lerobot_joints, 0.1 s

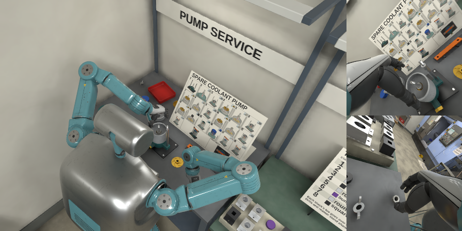R joints 128 44 -128 139 -67 92 39, 287 -267 39, 0 0 -100, -71 -70 0, 40, tips 15 19 124, 24 74 125, 6 74 125. L joints 136 33 -99 131 79 -79 93, 439 77 184, 0 0 -100, -99 14 0, 96, tips 15 13 123, 24 -106 124, 6 -106 125. Torso joints 200. Base. Camera -222 -476 1240, 53 37 -76, 60 -80 3
{"right_j1.pos": 128.0, "right_j2.pos": 43.8, "right_j3.pos": -127.6, "right_j4.pos": 138.6, "right_j5.pos": -67.4, "right_j6.pos": 91.6, "right_j7.pos": 39.2, "right_grip.pos": 42, "right_thumb_x.pos": 15.2, "right_thumb_y.pos": 19.2, "right_thumb_z.pos": 124.2, "right_index_x.pos": 23.8, "right_index_y.pos": 74.4, "right_index_z.pos": 125.5, "right_middle_x.pos": 6.0, "right_middle_y.pos": 74.1, "right_middle_z.pos": 125.4, "left_j1.pos": 135.7, "left_j2.pos": 33.4, "left_j3.pos": -99.3, "left_j4.pos": 131.5, "left_j5.pos": 79.2, "left_j6.pos": -79.1, "left_j7.pos": 92.6, "left_grip.pos": 100, "left_thumb_x.pos": 15.3, "left_thumb_y.pos": 12.8, "left_thumb_z.pos": 122.8, "left_index_x.pos": 24.1, "left_index_y.pos": -105.9, "left_index_z.pos": 124.1, "left_middle_x.pos": 6.2, "left_middle_y.pos": -106.3, "left_middle_z.pos": 125.3, "t1.pos": 199.6, "forward.pos": 0.0, "left.pos": 0.0, "turn_left.pos": 0.0}

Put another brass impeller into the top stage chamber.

{"right_j1.pos": 127.9, "right_j2.pos": 43.8, "right_j3.pos": -127.7, "right_j4.pos": 138.5, "right_j5.pos": -67.5, "right_j6.pos": 91.5, "right_j7.pos": 39.2, "right_grip.pos": 41, "right_thumb_x.pos": 15.2, "right_thumb_y.pos": 19.7, "right_thumb_z.pos": 124.6, "right_index_x.pos": 23.8, "right_index_y.pos": 74.3, "right_index_z.pos": 125.5, "right_middle_x.pos": 6.0, "right_middle_y.pos": 74.0, "right_middle_z.pos": 125.5, "left_j1.pos": 135.6, "left_j2.pos": 33.5, "left_j3.pos": -98.5, "left_j4.pos": 131.0, "left_j5.pos": 79.8, "left_j6.pos": -79.6, "left_j7.pos": 92.0, "left_grip.pos": 100, "left_thumb_x.pos": 15.3, "left_thumb_y.pos": 12.2, "left_thumb_z.pos": 123.4, "left_index_x.pos": 24.3, "left_index_y.pos": -105.9, "left_index_z.pos": 124.0, "left_middle_x.pos": 6.1, "left_middle_y.pos": -106.5, "left_middle_z.pos": 125.3, "t1.pos": 199.9, "forward.pos": -0.1, "left.pos": 0.0, "turn_left.pos": 0.0}
